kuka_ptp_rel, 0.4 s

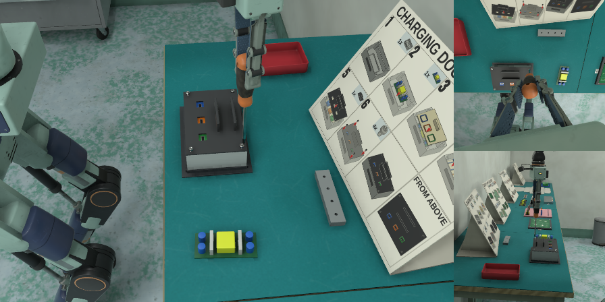R joints 55 36 61 92 -34 71 -4, 521 -121 243, 0 -1 -100, 28 -96 1, 31. Torso joints 355. Base. Camera 435 -707 687, 6 67 -74, 100 -8 0

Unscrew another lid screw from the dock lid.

PTP_REL {A1 -6.53, A2 -5.30, A3 -11.96, A4 0.36, A5 7.91, A6 -3.37, A7 44.46}
GRIP(0.3)
SET_torso({t1 0.9})
